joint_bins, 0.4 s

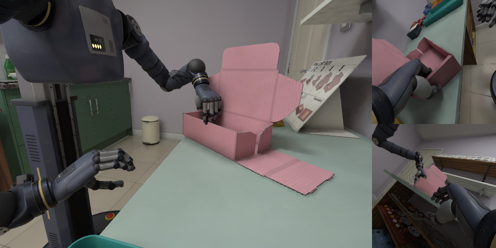R joints 22 67 -108 110 54 68 -31, 254 -152 771, 59 65 -48, 30 37 88, 37, tips 15 21 125, 21 73 126, 4 73 125, -13 73 122, -27 75 109. L joints 19 49 -35 128 56 -64 -4, 412 130 839, 5 -7 -100, -56 82 -9, 2, tips 18 -31 124, 21 -50 125, 4 -47 125, -11 -47 120, -27 -48 109. Torso joints 655. Base. Camera 496 -507 1011, -22 94 -27, 97 24 1

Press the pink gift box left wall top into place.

103 70 143 63 132 183 125 99 128 128 128 128 128 128 128 128 128 128 128 128 128 128 128 158 125 120 88 190 117 47 0 127 128 128 128 128 127 128 128 128 128 128 128 128 128 128 128 128 128 128
